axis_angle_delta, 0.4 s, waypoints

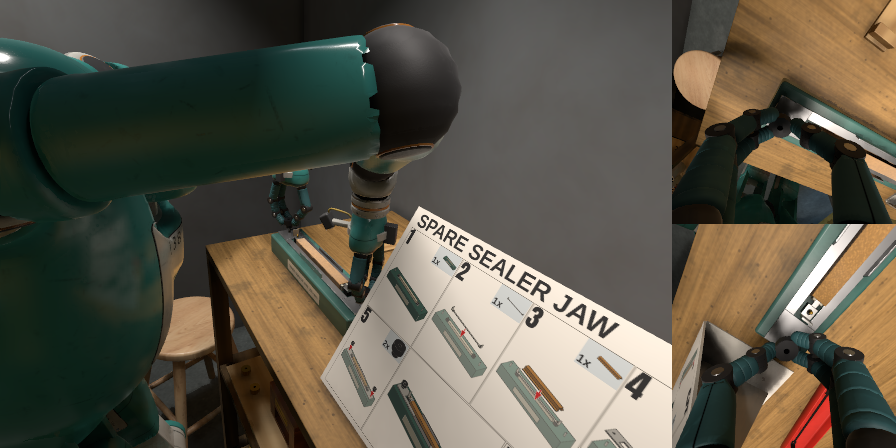R 436 -67 87, 0 0 -100, 65 76 0, 13, tips 0 -15 144, 12 16 147, -12 15 146. L 383 245 89, 0 0 -100, 59 -81 0, 12, tips 0 14 144, 12 -14 146, -12 -17 147. Base. Camera 182 -606 486, 31 85 -42, 94 -32 5

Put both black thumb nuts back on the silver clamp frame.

right position: -0.1 0.1 -0.3; gripper: 0.0; thumb: 0.0 3.1 -1.8; index: 0.0 -2.8 -1.4; middle: 0.0 -2.5 -1.2
left position: 0.0 0.0 -0.3; rotation: 0.23 0.07 -0.97 0.1; gripper: 0.0; thumb: 0.0 -3.1 -1.8; index: 0.0 2.5 -1.3; middle: 0.0 3.2 -1.7
base: 0.0 0.0 0.0
